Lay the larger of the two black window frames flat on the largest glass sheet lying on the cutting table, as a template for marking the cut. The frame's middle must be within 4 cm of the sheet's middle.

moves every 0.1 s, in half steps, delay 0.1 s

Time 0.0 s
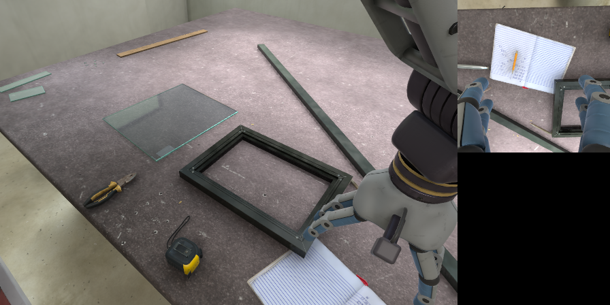C542 R545583293500600500422500562126t518426647i518574647m482574647r482426647e470463281

hold
R491504511500502500500t500504500i500496500m500496500r500504500
R479512526501504502500t500507500i500493500m500493500r500507500
R463518551501518502500t500510500i500491500m500491500r500510500
R448524571500538500500t500510500i500490500m500490500r500510500
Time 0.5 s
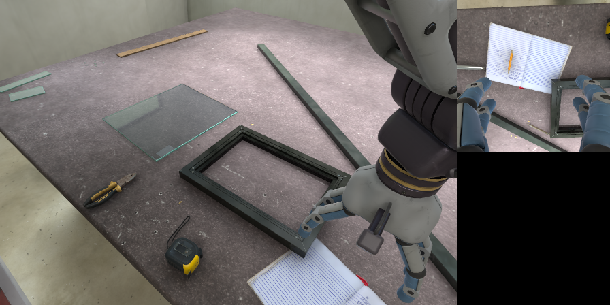C542 R542584297499600500424499565120t518432647i518568647m482568647r482432647e470463282

R440528582500556500500t500508500i500490500m500490500r500510500
R440532582503568501500t500506500i500489500m500489500r500510500
R441530582503574501500t500505500i500489500m500489500r500511500
R443528581503576501500t500506500i500489500m500489500r500511500
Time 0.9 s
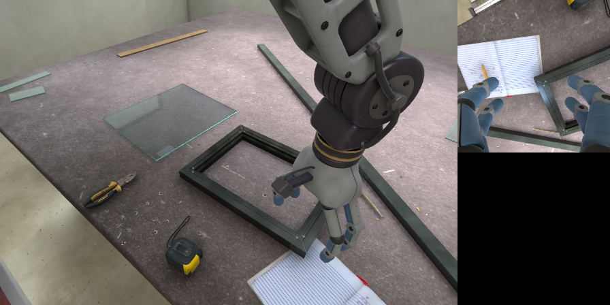C542 R530590314499600501458499591097t518442647i518555647m482555647r482445647e466462290

R444530583503576501500t500507500i500490500m500490500r500510500
R442534583502576499500t500508500i500496500m500496500r500504500
R441538582502576499500t500508500i500497500m500497500r500503500
R443538579502576499500t500499500i500495500m500495500r500505500
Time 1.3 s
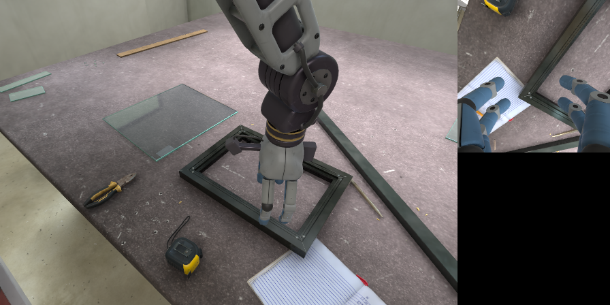C542 R517597332501600502513498599078t518451647i518545647m482545647r482455647e463462300

R443546575502572499500t500510499i500478497m500478497r500522497
R446560571504562499500t500500499i500499500m500499500r500501500
R459566552504544499500t500503500i500505500m500505500r500495500
R476558527502524499500t500502500i500508501m500508501r500492501
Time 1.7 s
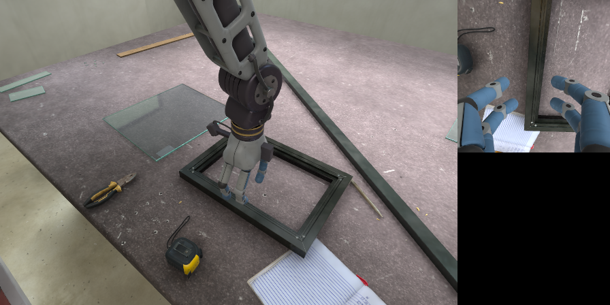C542 R506608348502600502558497582063t518456646i518536646m482536646r482464646e462467312

R489536510t500501500i500505500m500505500r500495500
R497516503
hold
hold
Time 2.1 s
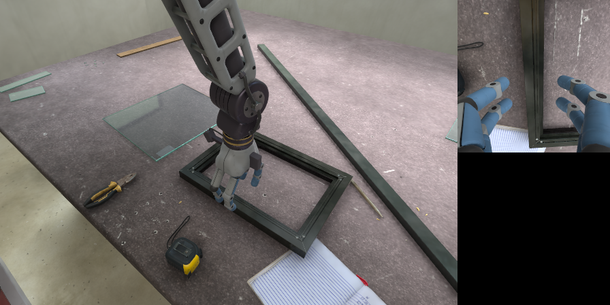C542 R503615350503600503563496578070t518457646i518543647m482543647r482457647e464471318

R500502500
R499512498
R499526498
R497540499
R496548499t500502500i500498500m500498500r500502500
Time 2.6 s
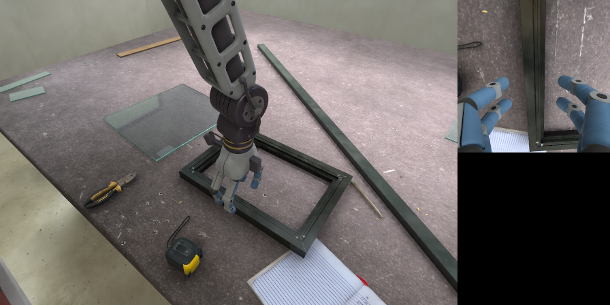C542 R503618349503600503563496578070t518457646i518543647m482543647r482457647e465473319

R499546498t500505500i500495500m500495500r500505500
R504536499t500509500i500492500m500492500r500508500
R504528499t500511500i500490500m500489500r500511500
R500524500t500511500i500488500m500488500r500512500
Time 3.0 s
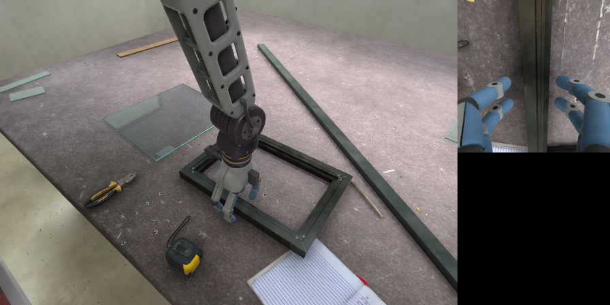C542 R503627349503600503563496578061t518462646i518539647m482539647r482461647e469479322

Rt500511500i500488500m500488500r500512500
Rt500511500i500488500m500488500r500512500
Rt500507500i500501499m500501499r500512500
R500506500t500501500i500498499m500498499r500500499
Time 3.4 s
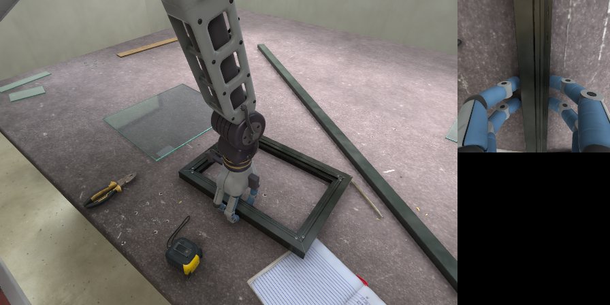C542 R503629349503600502563496578036t518475647i518527647m482527647r482474646e470481323

R500506500502500499500t500512495i500480493m500480493r500513495
Rt500522491i500463485m500463485r500528488
Rt500530485i500456477m500456477r500539480
R498502501t500530486i500458478m500458478
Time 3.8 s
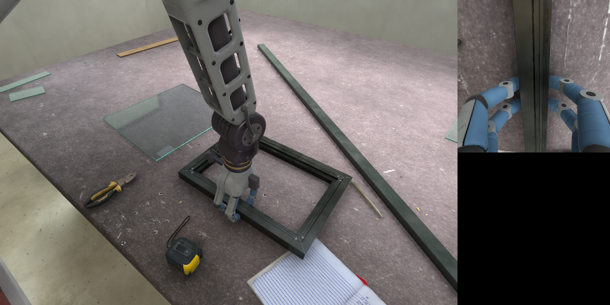C542 R503630349502600503563496578033t518477646i518525646m482525646r482476646e471481323

R496490501i500459479m500459479
R494476502t500529487r500538481
R494460500
R492452501
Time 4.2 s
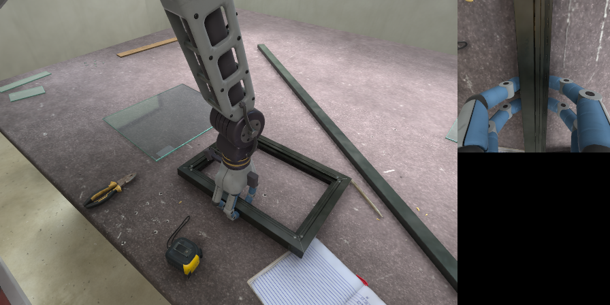C542 R502627349502600503563497578032t518478645i518525646m482525646r482477645e469480322

R492446501i500457477m500457477
R492444503t500527488i500456476m500456476r500536483
R493444504
R493448504
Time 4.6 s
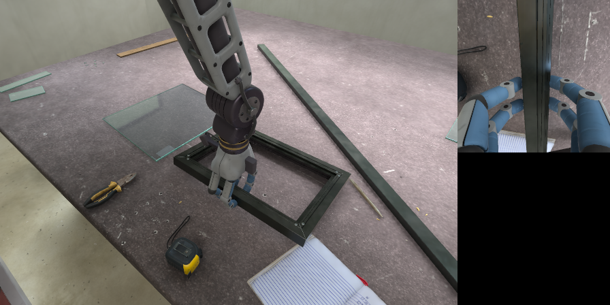C542 R501616349501600502563498578032t518479645i518527647m482526647r482479644e464472319

R494456502
R496464501
R498478501i500455475m500455475r500534484
R500490500
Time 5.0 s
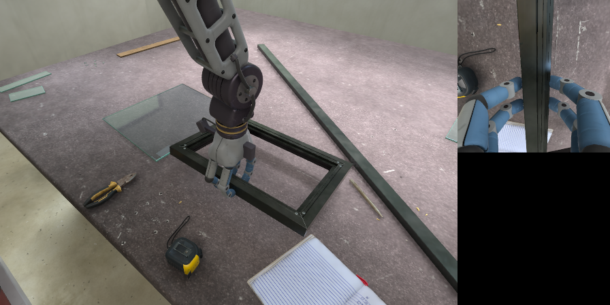C542 R499608350501600501563498578032t518479645i518527647m482526647r482479644e459467316

hold
R500498500505500496500
R500496500507500496500
hold
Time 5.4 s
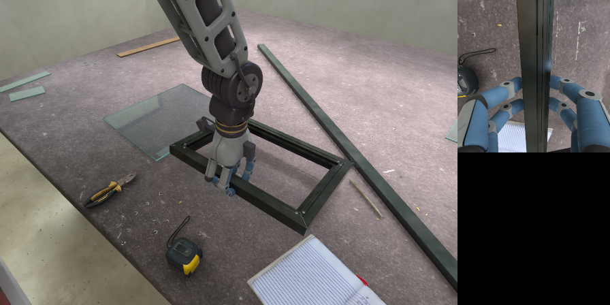C542 R499608350502600502563497578032t518479645i518527647m482526647r482479644e459466316

hold
R495494516505498496500
R488492534505494496500
R480490558505486496500
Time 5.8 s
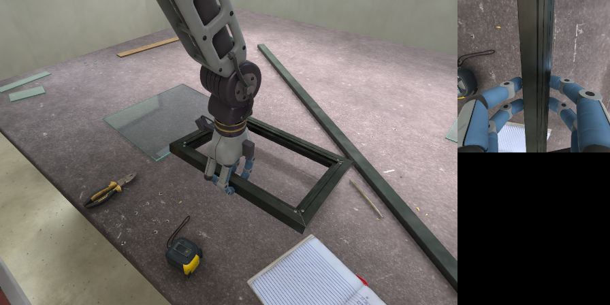C542 R499608352502600503562496578032t519479645i518527647m482526647r482478644e458466316

R475490574505476496500
R473494581505464496500t500526489r500534485
R472498579503454497500
R472498579503450497500
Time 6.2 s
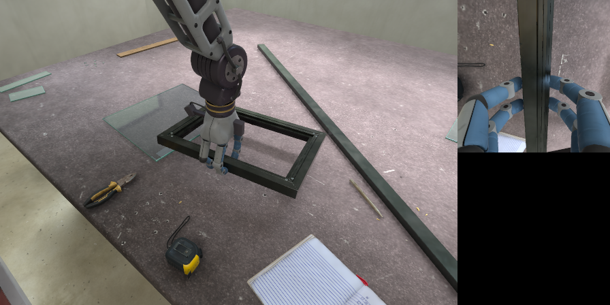C542 R493607367502600504544496590032t519479645i518527647m482526647r482478644e454468323

R470496578505450496500
R469494574506450498500i500454474m500455474
R470494572506450498500
R470496572506448498500
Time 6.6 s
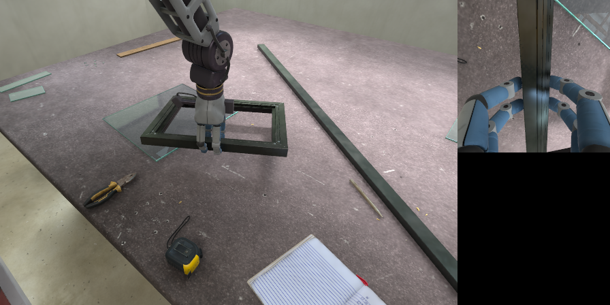C542 R487607384501600503508497600032t519479645i518527647m482526647r482478644e450472331

R470496574506450498500
R469498576504450501500
R470498578506450500500
R471498576506450500500i500455475r500533486
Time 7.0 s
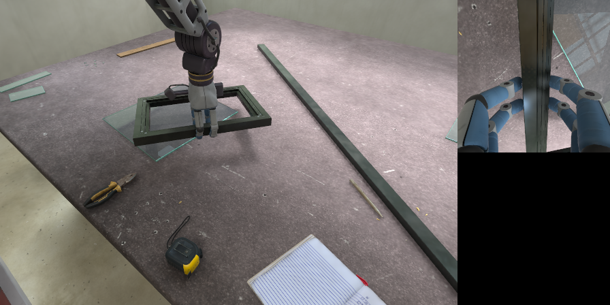C542 R481607399500600503471497596032t519479645i518527647m482526647r482478644e447477339

R473498575504450501500
R472500577504450501500
R469504581505454502500t500526489i500454473
R469510581505464502500
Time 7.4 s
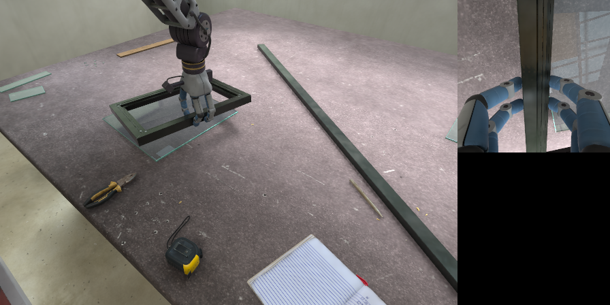C542 R474608416500600503438498578032t519479645i518527647m482526647r482478644e443484348

R472518577505476502500
R476518559505488502500
R484514539i500455474
R492506520
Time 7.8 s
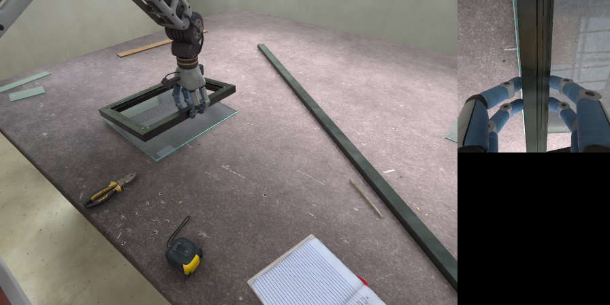C542 R469612430499600502426498568032t519479645i518527647m482526647r482478644e440494356

hold
hold
R502494499504500505500
R502496499504500507500
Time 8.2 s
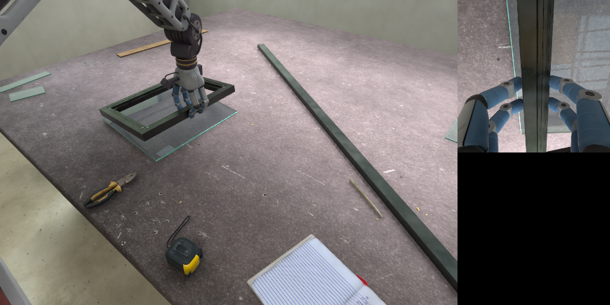C542 R468613432500600503427498568032t519479645i518527647m482526647r482478644e439497358

R500496500504500507500
R499496498504500507500
hold
R500496500
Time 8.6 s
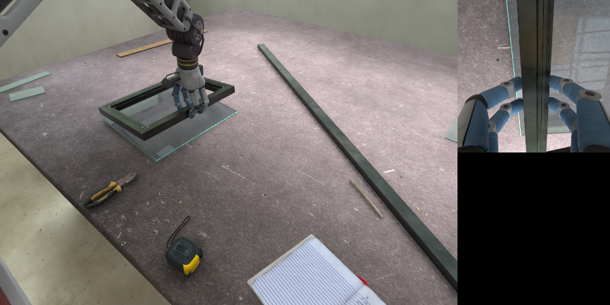C542 R468613431497600503427496568032t519479645i518527647m482526647r482478644e440497357

R499498503t500525490i500454473m500455473r500533487
R500510500501500504500
R500524500
R500530500
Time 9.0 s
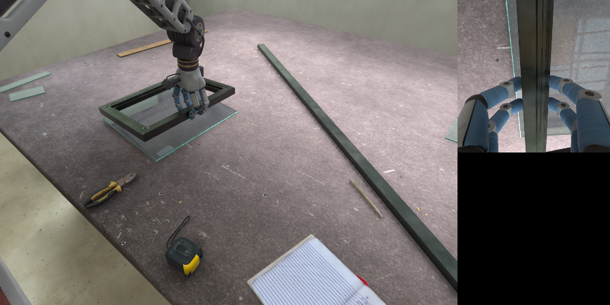C542 R468615432497600502427496568032t519478645i518526647m482526647r482477645e440498358

R498530501503500501500
R498526501
R498528501503500501500
R500528500501500502500
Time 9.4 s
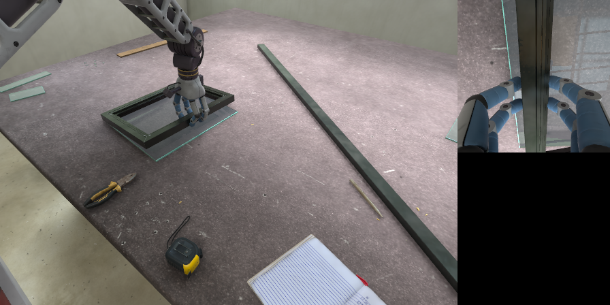C542 R468622432498600502427498568032t519478645i518526647m482525647r482477645e440502360

R500528500t500527489i500456474m500457475r500535485
R500524500501500502500t500528488i500457475r500537484
R500520500502500499500
R500512500i500459476m500460477r500538482
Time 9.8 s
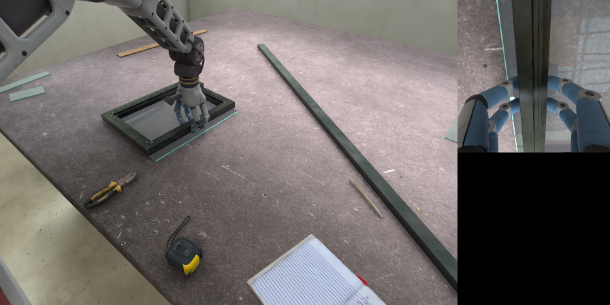C542 R468628432498600501427498568032t519476646i518524646m482523645r482475646e441507362

R500504500500500500500
hold
hold
R500506500497500499500t500523491i500468485m500469485r500530488
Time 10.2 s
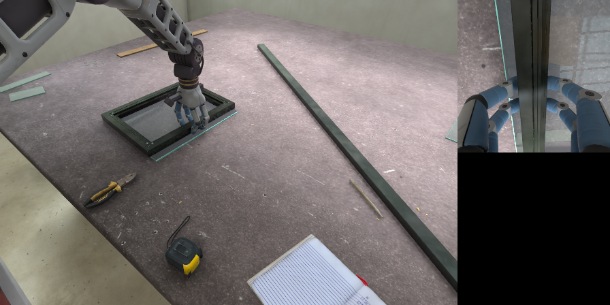C542 R468628432499600501427499568032t519476646i518523645m482523645r482475646e441507362

Rt500508498i500488497m500488497r500511498
Rt500499500i500500501m500500501r500500501
R500502500i500501500
R499490498m500500499r500499500
